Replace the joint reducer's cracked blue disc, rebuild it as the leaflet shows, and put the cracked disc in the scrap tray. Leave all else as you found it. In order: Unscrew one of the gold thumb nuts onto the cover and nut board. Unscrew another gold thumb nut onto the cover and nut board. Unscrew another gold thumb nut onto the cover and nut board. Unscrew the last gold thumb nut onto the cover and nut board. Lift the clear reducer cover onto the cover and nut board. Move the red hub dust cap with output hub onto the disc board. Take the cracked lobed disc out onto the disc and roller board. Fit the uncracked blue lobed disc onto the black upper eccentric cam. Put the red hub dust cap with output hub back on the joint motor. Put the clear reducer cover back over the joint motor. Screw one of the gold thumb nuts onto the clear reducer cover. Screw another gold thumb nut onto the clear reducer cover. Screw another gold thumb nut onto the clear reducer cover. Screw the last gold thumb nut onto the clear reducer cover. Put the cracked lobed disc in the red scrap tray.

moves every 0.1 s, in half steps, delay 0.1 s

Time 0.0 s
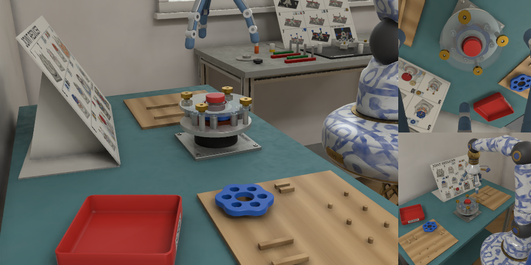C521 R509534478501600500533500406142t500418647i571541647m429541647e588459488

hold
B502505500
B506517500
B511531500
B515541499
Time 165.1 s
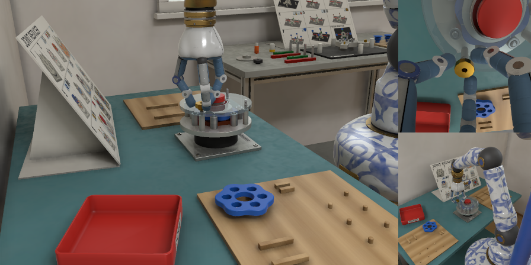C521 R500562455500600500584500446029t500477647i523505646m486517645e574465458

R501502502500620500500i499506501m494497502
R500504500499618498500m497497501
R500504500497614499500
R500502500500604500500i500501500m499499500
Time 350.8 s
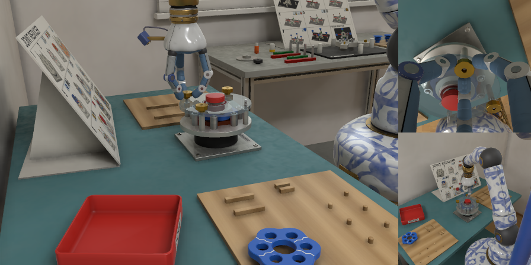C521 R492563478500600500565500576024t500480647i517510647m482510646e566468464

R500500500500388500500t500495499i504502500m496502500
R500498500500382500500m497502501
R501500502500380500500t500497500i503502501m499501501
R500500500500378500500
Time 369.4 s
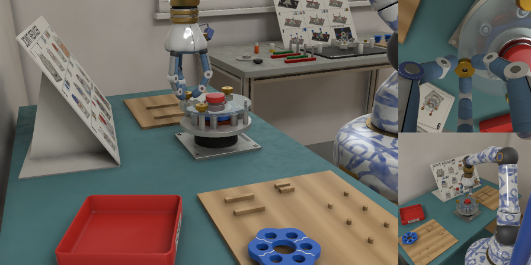C521 R492563478500600499533500406020t500482646i516509646m484510646e568470486

R500498500500620500500
R500498500499620498500
R498500501497622499500e498500485
R498498501498622501500
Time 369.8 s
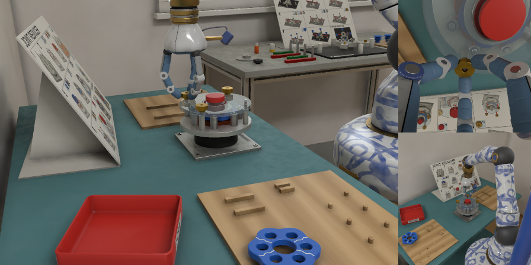C521 R492563478500600500447500415020t500482647i516509646m484510646e567469480

R499498503500622500500
R500500500500620500500
R498498501500618500500
R499498503498622501500
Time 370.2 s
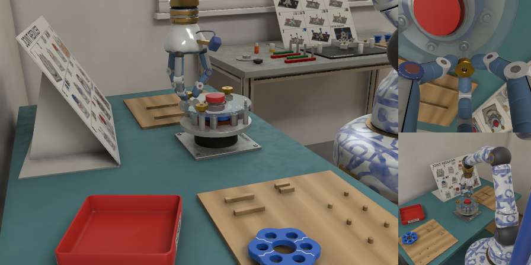C521 R492563477500600500401500489020t500482647i516508646m485510646e567468476

R501500502498620501500
R501500502500620500500
R501498502500622500500t500513494i485493492
R501498502500620500500
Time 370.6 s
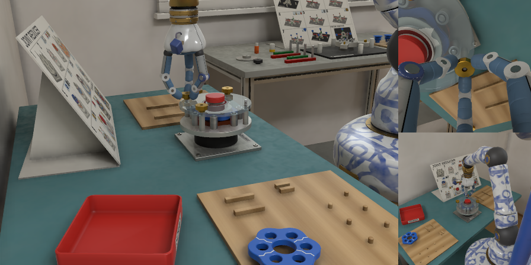C521 R492563477500600500429500570020t500482647i516508646m485509646e567468471

R500500500498620501500
R501500502500620500500e497500488
R501498502500622500500
R501498502500620500500
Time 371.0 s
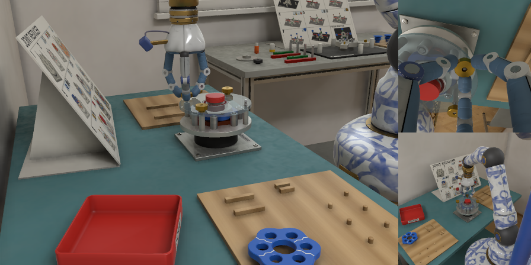C521 R492563478501600500512500599020t500482647i516508646m485509646e566468468

R501498502500610500500
R500500500500570500500i484495492m512489493
R500498500500526500500t500511495i485498494m508488494
Rt500510496i486500495m506488495
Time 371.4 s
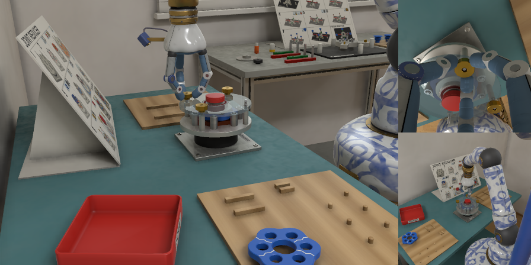C521 R492563477500600500568500573020t500482647i517506646m486512646e566469464

Rt500511495i485499494m508486494
Rt500509496i489497495m508492495
Rt500503499i496499499m503497499
Rt500499500i501500500m500501500
Rt500499500i501501500m499501500
R501498502t500498500i501501500m499501500
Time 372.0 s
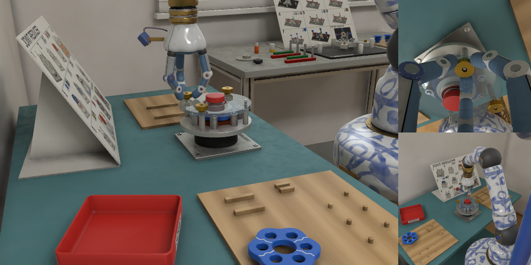C521 R492563477501600500569500573022t500481647i518506646m485512647e566469464

Rt500498500i502501500m498501500
Rt500494500i504503500m495502500
Rt500493499i505505500m493502500
R500488500i504505500
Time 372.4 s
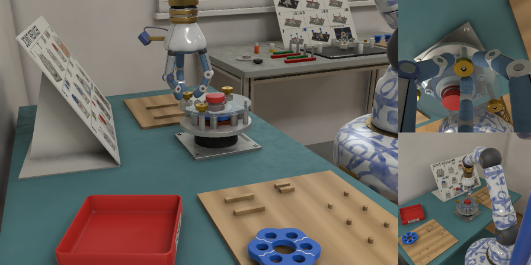C521 R492563478501600500569500573031t500476647i521509646m481514647e566468464

R500472500i502504500
R502462522500490500500t500499500m498500500
R504460556500474500500
R506472590500454500500
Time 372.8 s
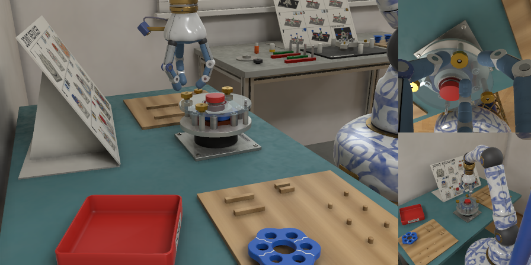C521 R493557481500600500565500576039t500472646i524513646m476514647e567467465

R508492612500438500500
R509510621502428499500
R510522623502424499500
R509528621501422502500
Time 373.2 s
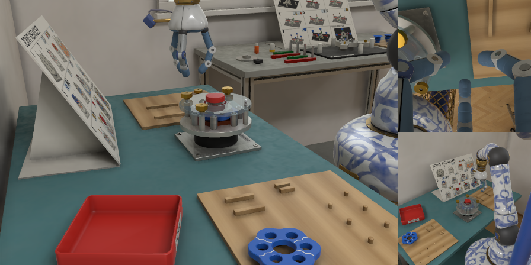C521 R494556505501600500523500597040t500472646i524513646m476514647e566469474

R508536624501422502500
R509538621503424501500
R509538621503422501500
R510538619502422499500
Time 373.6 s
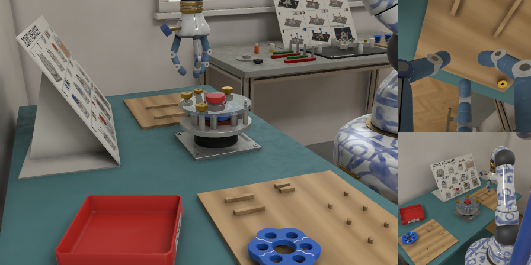C521 R496564531500600500466500594040t500472646i524513646m476514647e562474488

R510538619502424499500
R508540612501424502500
R509538602501424502500
R507534576503434501500
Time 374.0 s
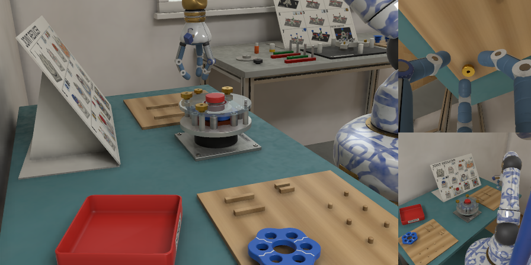C521 R498572556500600499421501561040t500472646i524513646m476514647e558485504

R502530546503452501500
R499520522501472502500e505518523
R501508509
R500502500
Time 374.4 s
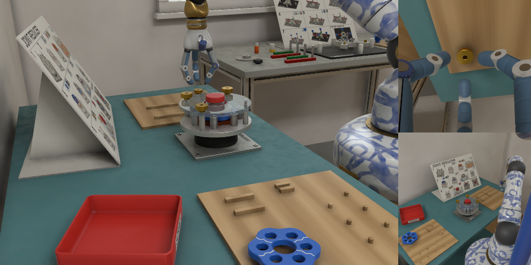C521 R498578565500600500406500534040t500472646i524513646m476514647e558493514

hold
hold
hold
R500512500
R500524500
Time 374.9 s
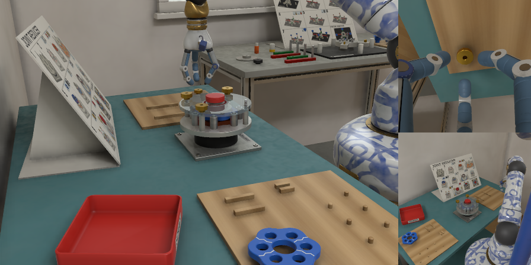C521 R498578565500600500406500534040t500472646i524513646m476514647e558493514

R500526500
R500522500
R500520500
R500516500
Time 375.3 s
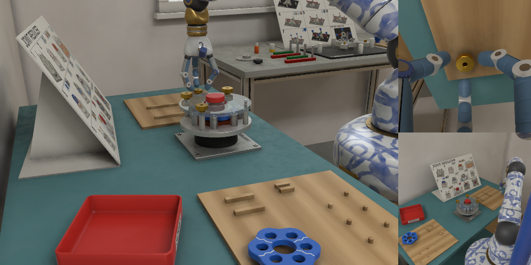C521 R498583565500600500406500534040t500472646i524513646m476514647e557495515

R500510500
hold
hold
hold
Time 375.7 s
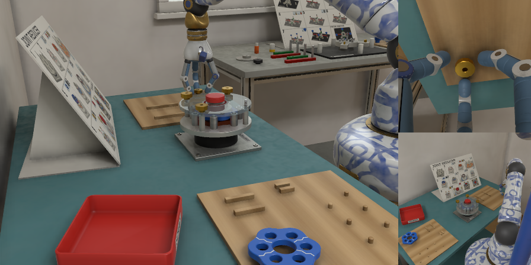C521 R498585565500600500406500534040t500472646i524513646m476514647e557496515

Rt500505500i496498500m505497500
hold
Rt500505500i496498500
Rt500505500i496498500m505497500
Rt500505500i496498500m505497500
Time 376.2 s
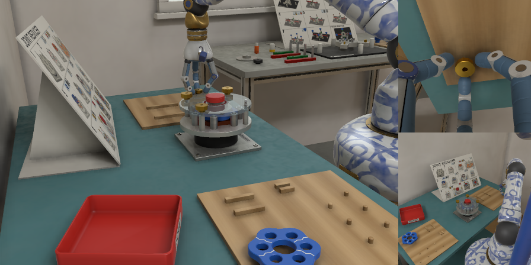C521 R498585565500600500406500534030t500477646i520511646m480512647e557496515

Rt500505500i496498500m505497500
Rt500505500i496498500m505497500
Rt500502499i498499499m504498498
Rt500506497i491495496m510494495
Rt500511494i485492492m515491491
